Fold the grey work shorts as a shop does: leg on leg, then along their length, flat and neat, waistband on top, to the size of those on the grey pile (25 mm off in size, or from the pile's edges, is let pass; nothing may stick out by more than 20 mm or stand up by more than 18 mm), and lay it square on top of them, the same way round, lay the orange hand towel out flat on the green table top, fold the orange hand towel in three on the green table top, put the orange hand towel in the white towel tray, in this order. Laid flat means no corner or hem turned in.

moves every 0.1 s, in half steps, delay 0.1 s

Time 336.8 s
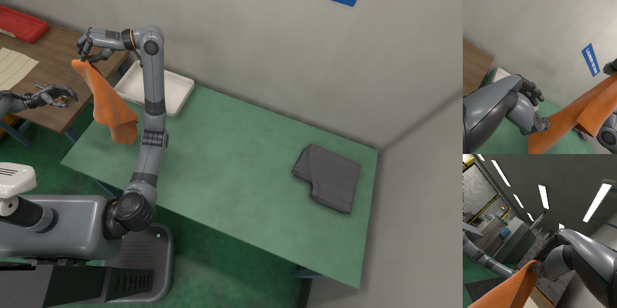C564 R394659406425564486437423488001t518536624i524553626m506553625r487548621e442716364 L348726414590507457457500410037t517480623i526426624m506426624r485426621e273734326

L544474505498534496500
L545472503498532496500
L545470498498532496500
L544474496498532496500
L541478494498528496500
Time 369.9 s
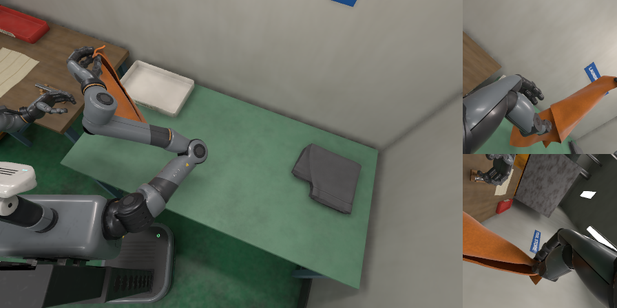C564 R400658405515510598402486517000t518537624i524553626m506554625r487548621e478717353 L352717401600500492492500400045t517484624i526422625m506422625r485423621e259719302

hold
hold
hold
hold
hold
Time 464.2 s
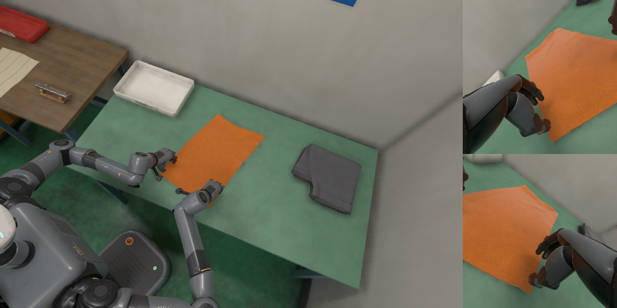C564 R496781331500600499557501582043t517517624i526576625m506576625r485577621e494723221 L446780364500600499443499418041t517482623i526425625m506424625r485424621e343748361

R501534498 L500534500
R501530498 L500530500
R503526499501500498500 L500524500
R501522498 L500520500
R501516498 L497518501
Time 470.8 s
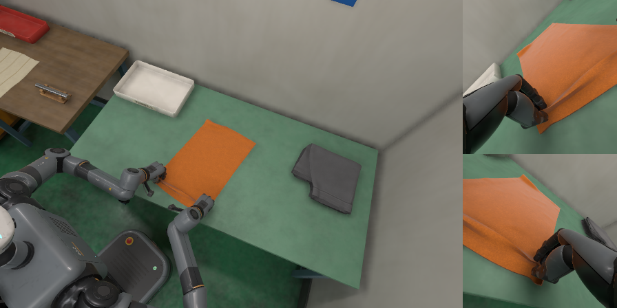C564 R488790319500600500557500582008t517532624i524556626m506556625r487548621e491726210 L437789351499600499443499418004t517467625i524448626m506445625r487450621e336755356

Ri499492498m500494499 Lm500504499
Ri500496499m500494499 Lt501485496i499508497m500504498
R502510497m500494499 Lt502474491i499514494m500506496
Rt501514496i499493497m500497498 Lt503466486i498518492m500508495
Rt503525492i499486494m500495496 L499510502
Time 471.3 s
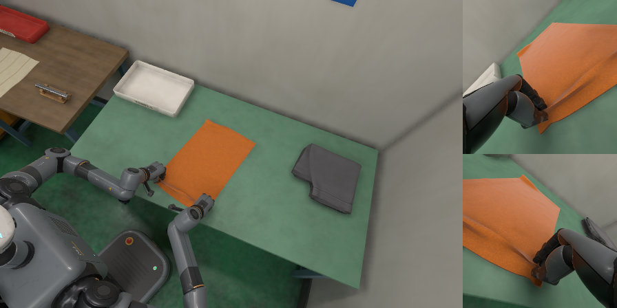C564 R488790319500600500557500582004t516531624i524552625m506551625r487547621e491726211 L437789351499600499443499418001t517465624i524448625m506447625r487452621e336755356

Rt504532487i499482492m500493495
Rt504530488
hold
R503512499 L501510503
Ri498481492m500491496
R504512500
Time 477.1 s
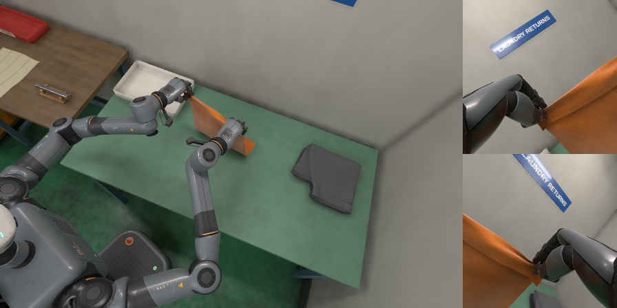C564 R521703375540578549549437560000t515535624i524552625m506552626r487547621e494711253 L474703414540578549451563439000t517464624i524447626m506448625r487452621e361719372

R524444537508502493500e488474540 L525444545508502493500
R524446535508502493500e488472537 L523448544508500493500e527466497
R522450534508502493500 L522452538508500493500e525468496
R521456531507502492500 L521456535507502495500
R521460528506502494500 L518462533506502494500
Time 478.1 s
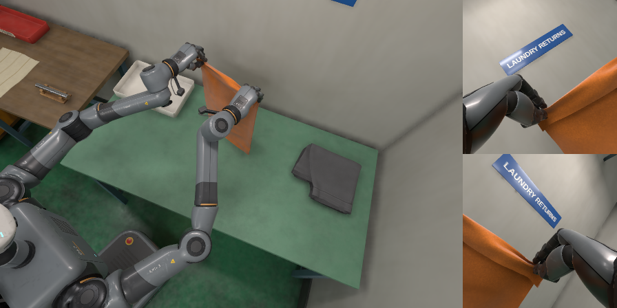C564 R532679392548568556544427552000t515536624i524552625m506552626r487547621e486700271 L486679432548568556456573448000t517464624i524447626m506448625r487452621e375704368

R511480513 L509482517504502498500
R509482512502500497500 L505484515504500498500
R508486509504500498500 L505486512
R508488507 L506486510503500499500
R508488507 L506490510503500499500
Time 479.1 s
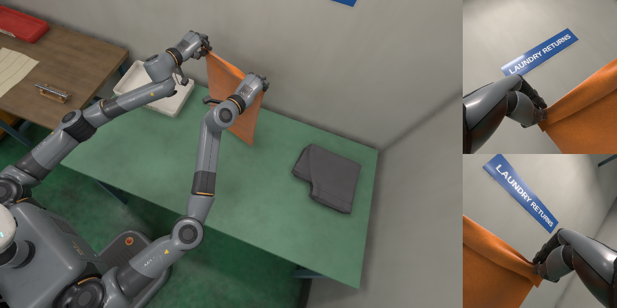C564 R535672397550565558542424549000t515536624i524552625m506552626r487547621e481696277 L489672437550565557458576451000t517464624i524447626m506448625r487452621e380699365

hold
hold
hold
hold
hold
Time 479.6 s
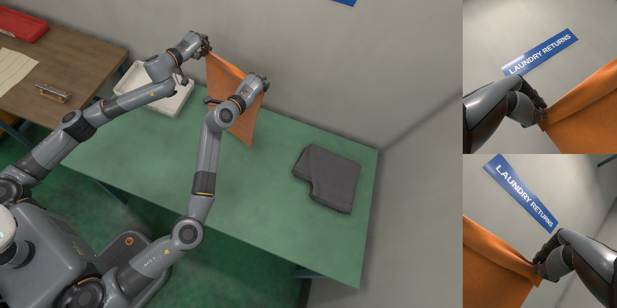C564 R535672397550565558542424549000t515536624i524552625m506552626r487547621e481696277 L489672437550565557458576451000t517464624i524447626m506448625r487452621e380699365

hold
hold
hold
hold
hold
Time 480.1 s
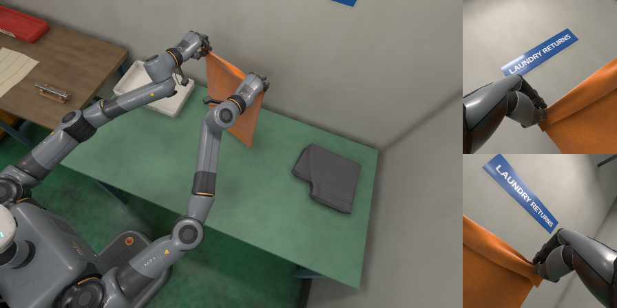C564 R535672397550565558542424549000t515536624i524552625m506552626r487547621e481696277 L489672437550565557458576451000t517464624i524447626m506448625r487452621e380699365

hold
hold
hold
hold
hold
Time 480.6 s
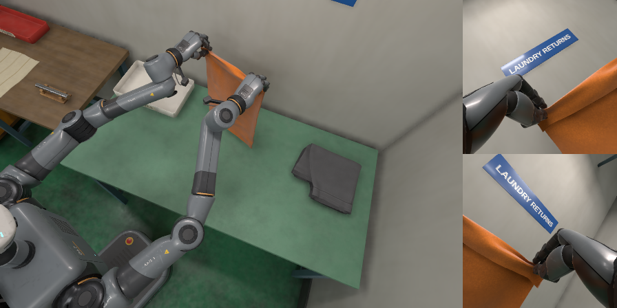C564 R535672397550565558542424549000t515536624i524552625m506552626r487547621e481696277 L489672437550565557458576451000t517463624i524447626m506448625r487452621e380699365

hold
hold
hold
hold
hold
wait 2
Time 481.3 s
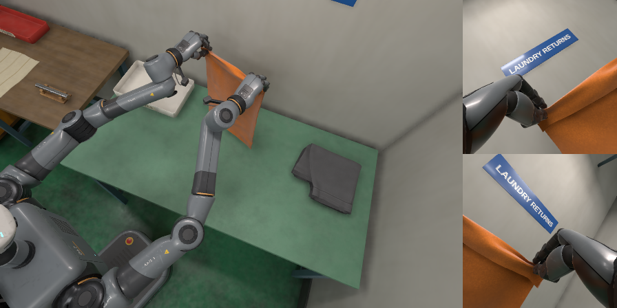C564 R535672397550565558542424549000t515536624i524552625m506552626r487547621e481696277 L489672437550565557458576451000t517463624i524447626m506448625r487452621e380699365

hold
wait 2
B504500500
B514500500
B527500501
B539500501
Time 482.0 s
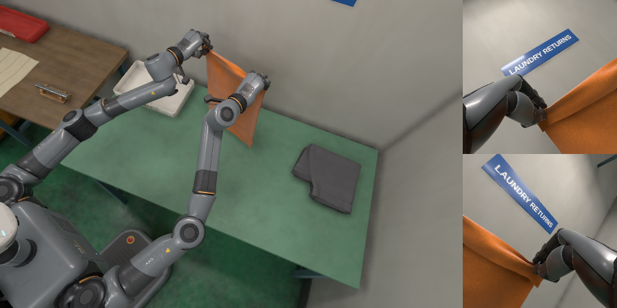C564 R539671402550564558542423549000t515536624i524552625m506552626r487547621e485696282 L493671442550564558458577451000t517463624i524447626m506448625r487452621e384699370

B547500501
B551500500
B550500501
B545500501
L495498497 B537500501
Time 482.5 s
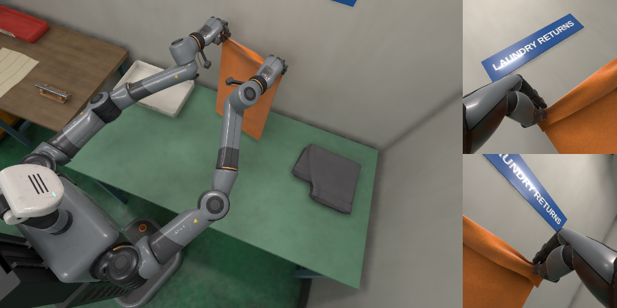C564 R557673424550565558542424549000t515536624i524552625m506552626r487547621e502696301 L511673463550565557458576451000t517463624i524447626m506448625r487452621e400699389

B526500500
B513500500
hold
hold
hold
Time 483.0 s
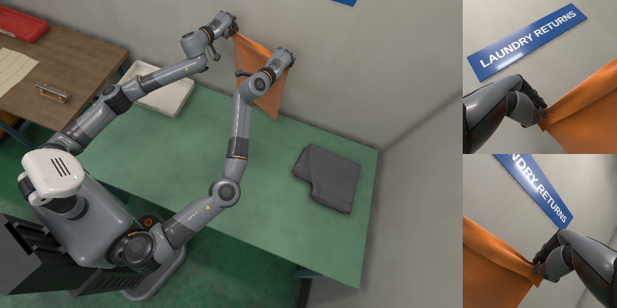C564 R560672427550564558542424549000t515536624i524552625m506552626r487547621e506696307 L513672466550565558458576451000t517463624i524447626m506448625r487452621e405700395

hold
hold
R504504505 L504504505
hold
hold
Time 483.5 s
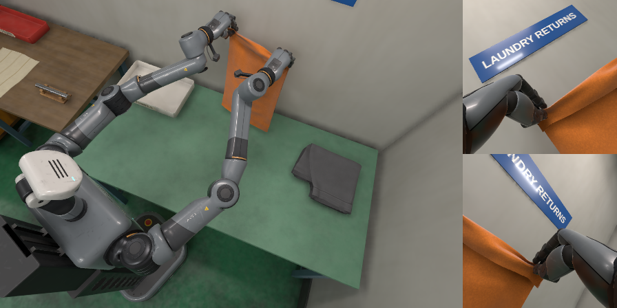C564 R560672427550565558542424549000t515536624i524552625m506552626r487547621e506696307 L514673467550565557458576451000t517463624i524447626m506448625r487452621e405699394

hold
hold
hold
hold
hold
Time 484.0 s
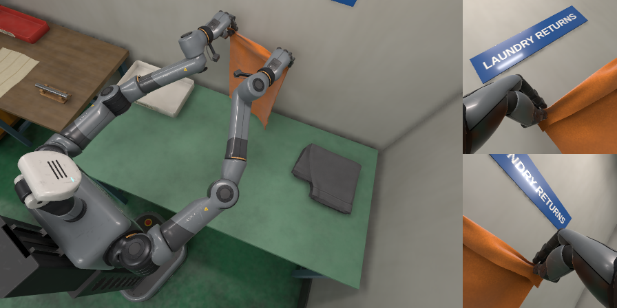C564 R560672427550565558542424549000t515536624i524552625m506552626r487547621e506696307 L514672467550565557458576451000t517463624i524447626m506448625r487452621e405699394

hold
hold
hold
hold
hold
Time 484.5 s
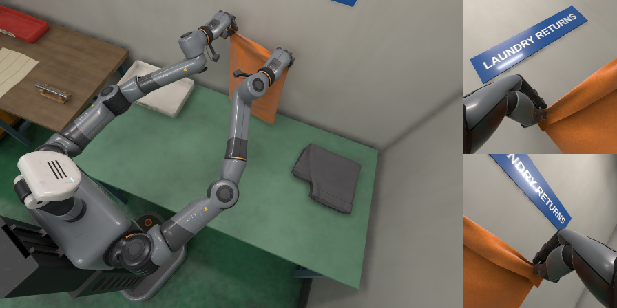C564 R560672427550565558542424549000t515536624i524552625m506552626r487547621e506696307 L514672467550565558458576451000t517463624i524447626m506448625r487452621e405699394

hold
hold
hold
hold
hold
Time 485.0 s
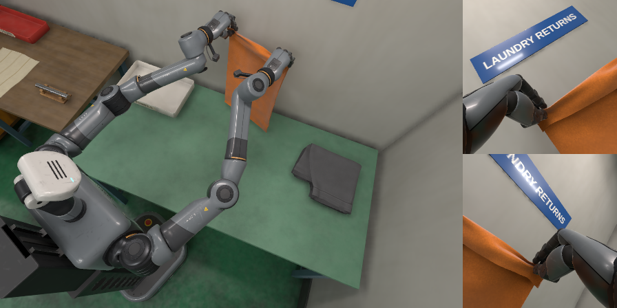C564 R560672427550565558542424549000t515536624i524552625m506552626r487547621e506696307 L514672466550565558458576451000t517463624i524447626m506448625r487452621e405699394

hold
hold
hold
hold
hold
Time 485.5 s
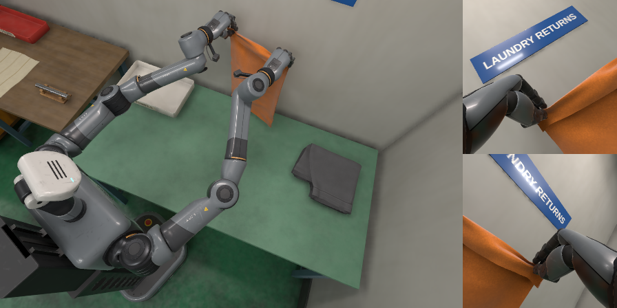C564 R560672427550565558542424549000t515536624i524552625m506552626r487547621e506696307 L514672466550565558458576451000t517463624i524447626m506448625r487452621e405699394

hold
hold
hold
hold
hold
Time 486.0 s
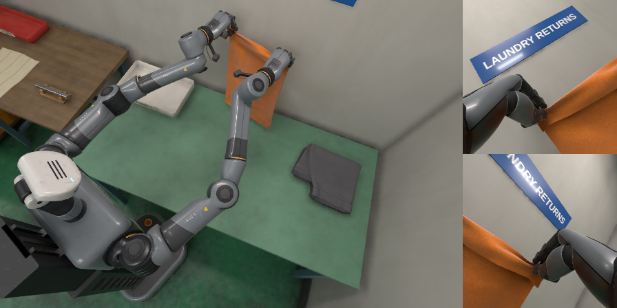C564 R560672427550565558542424549000t515536624i524552625m506552626r487547621e506696307 L514672466550565558458576451000t517463624i524447626m506448625r487452621e405699394

hold
hold
hold
hold
hold
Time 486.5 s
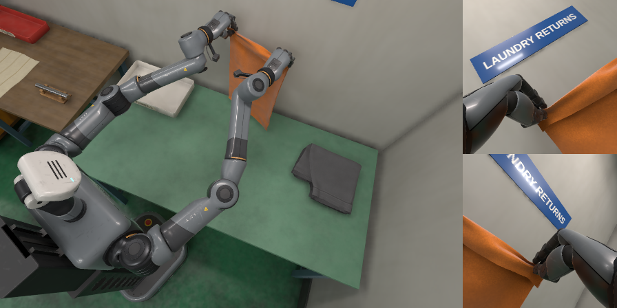C564 R560672427550565558542424549000t515536624i524552625m506552626r487547621e506696307 L514672466550565558458576451000t517463624i524447626m506448625r487452621e405699394

hold
hold
hold
hold
hold
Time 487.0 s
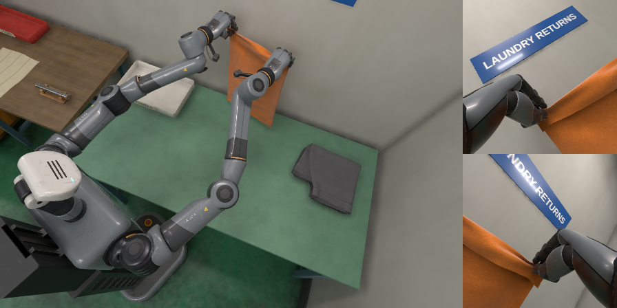C564 R560672427550565558542424549000t515536624i524552625m506552626r487547621e506696307 L514672466550565558458576451000t517463624i524447626m506448625r487452621e405699394

hold
hold
hold
hold
R498510496 L494508494
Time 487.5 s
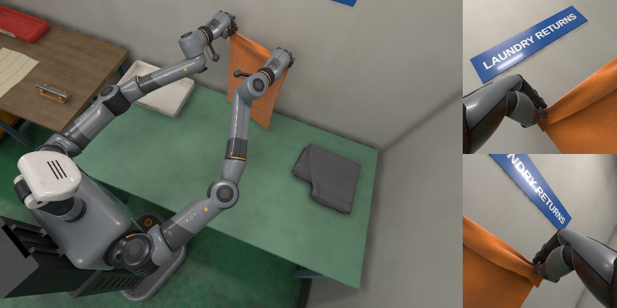C564 R560672427550565558542424549000t515536624i524552625m506552626r487547621e506696307 L514672466550565558458576451000t517463624i524447626m506448625r487452621e405699394

R495520493499500502500 L490518489499500502500
R494526490 L488522488496500502500
R494526490496500502500 L489520487
R493526489 L490522485498500503500
R491526488499500502500 L487524486498500503500
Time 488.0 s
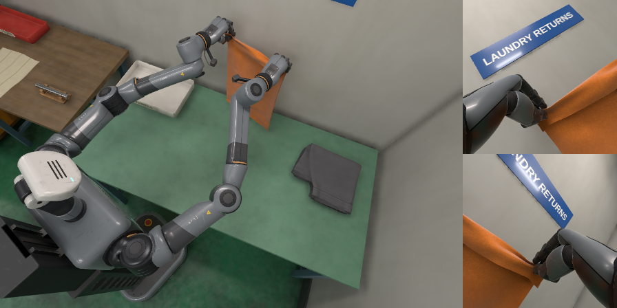C564 R558679425549566557543425550000t515536624i524552625m506552626r487547621e509700303 L511678463548567556457574449000t517463624i524447626m506448625r487452621e400704397

R490528485498500503500 L485524482496500502500
R488528484495500504500 L483526481495500504500
R488528481495500504500 L482526480495500504500
R484532479495500504500 L480530479495500504500
R482532476494500503500 L480532475494500506500
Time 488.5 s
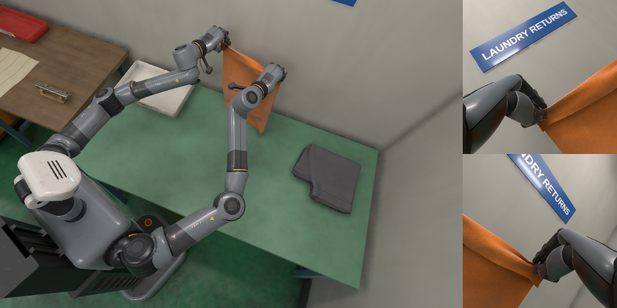C564 R554687420546570555546428553000t515536624i524552625m506552626r487547621e512705298 L507686458547570554454571446000t517463624i524447626m506448625r487452621e394710399

R480534475494500503500e515512470 L477534473494500506500
R478536471493500505500 L475536472494500506500
R472538468493500505500 L472538468494500506500
R470542464493500505500 L469540466492500507500e464522507
R469544461492500507500 L470542464492500507500e464518507
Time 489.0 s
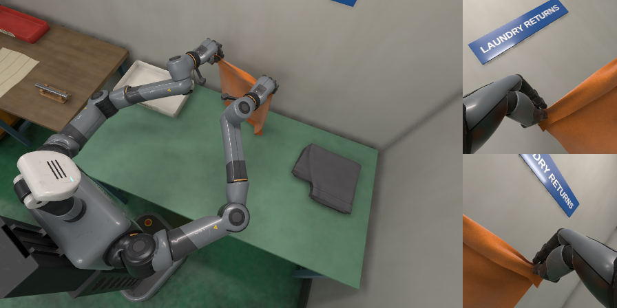C564 R547697412543575550548433557000t515536624i524552625m506552626r487547621e516710289 L499696450543576549451565442000t517464624i524447626m506448625r487452621e386716401

R469544459492500507500 L469546461492500507500e463522504
R465546457492500507500 L466550459491500508500e464524502
R463550456491500508500 L464552458491500508500e462522501
R463554456489500510500 L462554457491500508500e463524499
R463556456488500509500 L463556456489500510500
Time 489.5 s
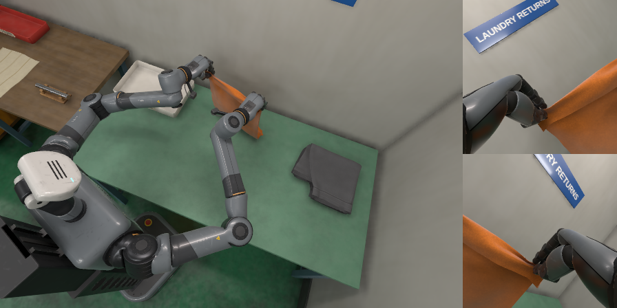C564 R536712400537582544553442562000t515535624i524552625m506552626r487547621e519715279 L489711438537583543446557437000t517464624i524447626m506448625r487452621e376723402

R463560456488500509500 L462560455489500510500
R463560453488500509500e505514464 L462560455489500510500
R461562452488500509500e504514461 L460562454488500512500
R461562452488500509500e502514464 L461562452487500511500
R461564452487500511500e500516468 L459564451487500511500
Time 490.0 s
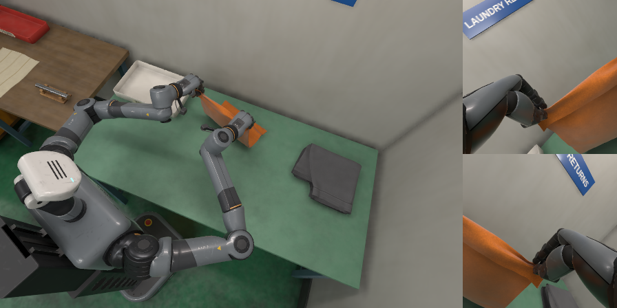C564 R526729387530589535558454567000t515535624i524552625m506552626r487547621e520720269 L478728425530589534442545432000t517464624i524447626m506448625r487452621e366730400

R460564454487500511500e499516469 L459564451487500511500
R461564452488500509500e499516467 L461564452487500511500
R461564452488500509500e498516468 L461564452488500512500
R463562453487500511500e497516470 L460562454489500510500
R462562455487500511500e496514472 L460560454489500510500
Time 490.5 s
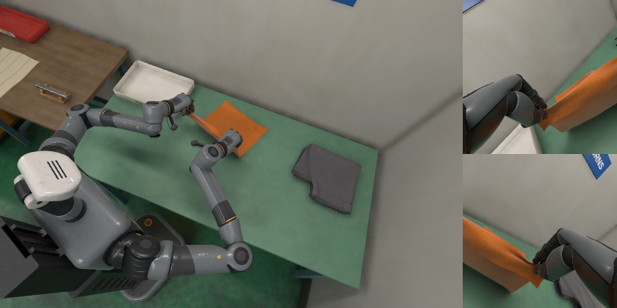C564 R516744375522594527561465571000t515535624i524552625m506552626r487547621e519725260 L468743413522594525439534428000t517464624i524447626m506448625r487452621e357736397

R462560455488500509500 L462560455487500511500
R465558457488500509500 L463558456487500511500
R467556458488500509500 L464556458489500510500
R466554459488500509500 L466554459491500508500
R467550462491500508500 L468552460491500508500e475510488
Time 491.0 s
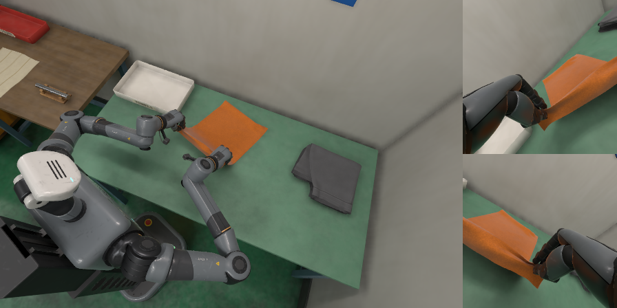C564 R505760363514598517564478574000t515535624i524551625m506551626r487547621e517729253 L458759401514598516436521426000t517464624i524447626m506448625r487452621e348741392

R468548463491500508500 L468548463491500508500
R470546464491500508500 L470546464491500508500
R474542466492500507500e497504482 L470542464491500508500
R475538467492500507500 L471540467493500508500
R474536469492500507500 L474536469494500506500
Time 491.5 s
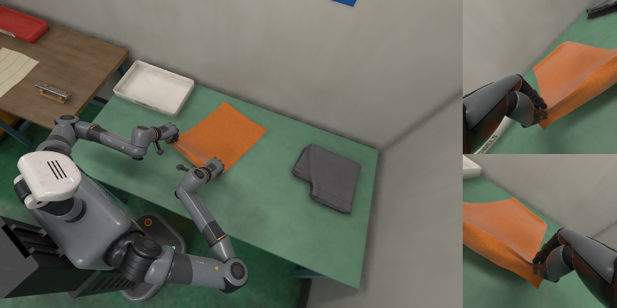C564 R497772354507599509565488575000t515535624i524551625m506551626r487547621e516732248 L449771391507599508435510424000t517464624i524447626m506448625r487452621e342744389

R475534472493500505500 L475534472494500506500
R477530473494500503500 L477530473494500506500
R478528474495500504500 L478528474495500504500
R479526476495500504500 L479526476495500504500
R481524477495500504500 L481526477495502504500
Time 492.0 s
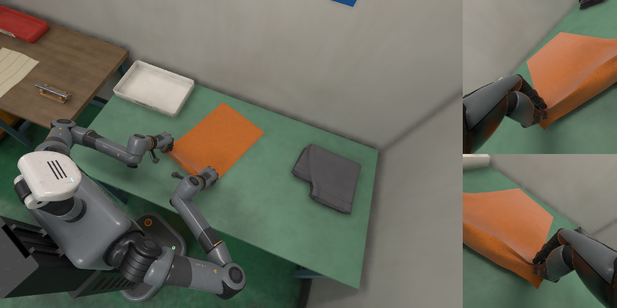C564 R491780346503600504565495575000t515535624i524551625m506551626r487547621e514735244 L443779384503600503435504424000t517464624i524447626m506448625r487452621e338746385

R483522481495498504500 L484524479e487498495
R485520482495498504500 L485522482496500502500
R485518482496500502500 L484520484
R487518483 L486518485498500503500
R487518483497500501500 L488518484
